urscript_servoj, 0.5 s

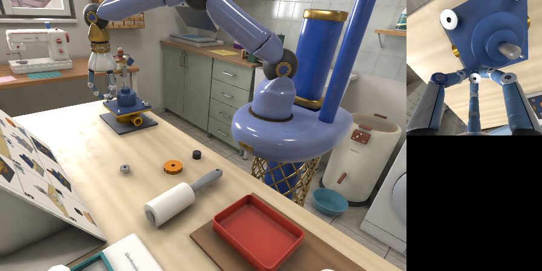R joints 45 49 5 62 -5 69 -78, 497 -398 97, -1 0 -100, 79 61 0, 19, tips 0 -17 146, 16 9 146, -16 9 147. Torso joints 558. Base. Camera 801 448 410, -60 -64 -48, -75 65 6
servoj([0.7857, 0.8553, 0.0931, 1.0887, -0.0795, 1.2050, -1.3529])
rq_move(221)
set_thumb([0.000, -0.017, 0.146])
set_index([0.016, 0.009, 0.146])
set_middle([-0.016, 0.009, 0.147])
set_torso([0.558])
set_base([0.000, 0.000, 0.0000])

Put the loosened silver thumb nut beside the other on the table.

servoj([0.7823, 0.8109, 0.0959, 1.0068, -0.0756, 1.3302, -1.3550])
rq_move(248)
set_thumb([0.000, -0.009, 0.143])
set_index([0.006, 0.005, 0.141])
set_middle([-0.004, 0.003, 0.142])
set_base([0.000, 0.000, 0.0003])
